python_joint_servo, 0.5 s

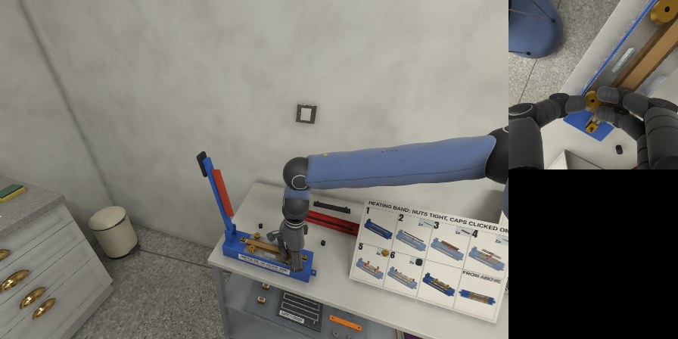R joints 94 25 -106 116 -76 -3 158, 626 -34 84, 0 -1 -100, 93 38 0, 11, tips 0 -20 158, 15 14 161, -15 13 161. Torso joints 719. Camera 146 10 755, 83 14 -54, 16 -99 0
arm.servo_j([1.648, 0.439, -1.853, 2.031, -1.324, -0.057, 2.762])
arm.gripper.move(0.011)
arm.move_thumb(0.000, -0.020, 0.158)
arm.move_index(0.015, 0.014, 0.161)
arm.move_middle(-0.015, 0.013, 0.161)
torso.move(0.719)

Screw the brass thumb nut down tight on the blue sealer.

arm.servo_j([1.715, 0.421, -1.944, 2.038, -1.235, -0.030, 2.349])
arm.gripper.move(0.026)
arm.move_thumb(0.000, -0.027, 0.158)
arm.move_index(0.015, 0.024, 0.161)
arm.move_middle(-0.015, 0.024, 0.161)
torso.move(0.720)
